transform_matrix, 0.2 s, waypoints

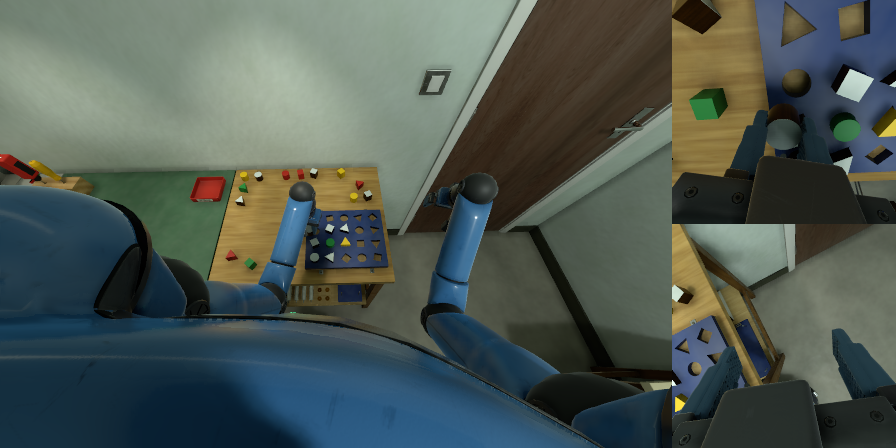R 586 -214 1030, 43 -1 -90, 0 -100 0, 94. L 472 223 870, 0 1 -100, 3 -100 -1, 33. Base. Camera 94 17 1636, 48 13 -87, 25 -97 0
right matrix: 0.901 -0.002 0.433 0.586 0.000 -1.000 -0.005 -0.214 0.433 0.005 -0.901 1.030; gripper: 0.094
left matrix: 1.000 0.025 0.002 0.472 0.025 -1.000 0.007 0.223 0.002 -0.007 -1.000 0.870; gripper: 0.033
base: 0.000 0.000 0.000

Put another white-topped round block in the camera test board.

right matrix: 0.901 -0.002 0.433 0.586 0.000 -1.000 -0.004 -0.215 0.433 0.004 -0.901 1.030
left matrix: 1.000 0.025 0.003 0.491 0.025 -1.000 0.000 0.178 0.003 0.000 -1.000 0.869; gripper: 0.000
